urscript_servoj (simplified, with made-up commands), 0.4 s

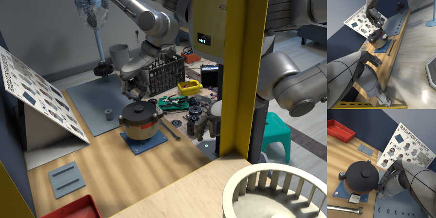R joints 114 34 -99 115 -102 85 -48, 490 -22 110, 0 0 -100, 89 -46 0, 0, tips 18 41 123, 19 60 124, 7 49 67, -11 46 60. L joints 103 96 -126 127 -71 22 153, 428 265 67, 0 0 -100, -56 83 0, 104, tips 9 10 133, 26 -112 134, 7 -112 135, -11 -43 71. Torso joints 662. Base. Camera 901 583 553, -53 -63 -56, -72 69 -8
right: servoj([1.9921, 0.6019, -1.7253, 2.0152, -1.7746, 1.4817, -0.8430])
right: rq_move(255)
right: set_thumb([0.018, 0.041, 0.123])
right: set_index([0.019, 0.060, 0.124])
right: set_middle([0.007, 0.049, 0.067])
right: set_ring([-0.011, 0.046, 0.060])
left: servoj([1.7984, 1.6816, -2.2037, 2.2239, -1.2322, 0.3865, 2.6669])
left: rq_move(0)
left: set_thumb([0.009, 0.010, 0.133])
left: set_index([0.026, -0.112, 0.134])
left: set_middle([0.007, -0.112, 0.135])
left: set_ring([-0.011, -0.043, 0.071])
set_torso([0.662])
set_base([0.000, 0.000, 0.0000])

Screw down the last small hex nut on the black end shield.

right: servoj([1.9794, 0.5379, -1.7275, 1.9136, -1.6479, 1.5922, -0.6458])
right: set_thumb([0.018, 0.049, 0.120])
right: set_index([0.020, 0.054, 0.121])
left: rq_move(1)
left: set_thumb([0.008, 0.010, 0.133])
left: set_middle([0.007, -0.113, 0.135])
set_base([0.000, 0.000, 0.0002])
